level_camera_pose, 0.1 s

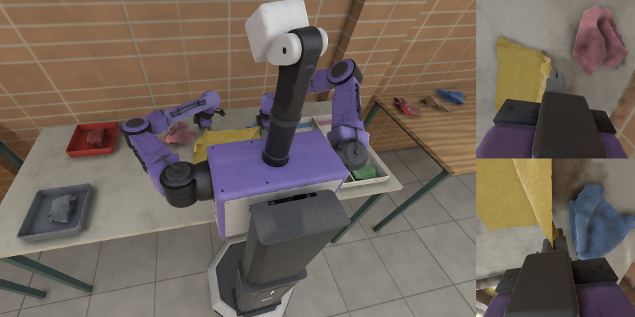R 157 797 871, -2 100 9, -21 -10 97, 6. L -171 751 798, -34 94 -2, -29 -9 95, 2. Base. Camera 1667, 2 76 65, 100 -3 0
R539699468498600509479490597006 L457688450466594498471491595002 B500500500

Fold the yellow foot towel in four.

R540697465497599517480483596004 L458685447467594497471493595005
